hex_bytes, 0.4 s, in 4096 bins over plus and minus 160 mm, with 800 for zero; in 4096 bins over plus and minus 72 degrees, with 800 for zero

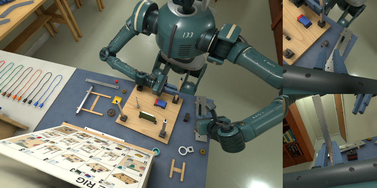R 146 673 414, 91 1 -42, -42 0 -91, 11. L 218 620 247, -6 77 64, 100 0 10, 17. Base. Camera 805, -5 86 51, 100 6 0

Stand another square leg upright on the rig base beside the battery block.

788801800800800800FEF800800800800800800D7C800800800
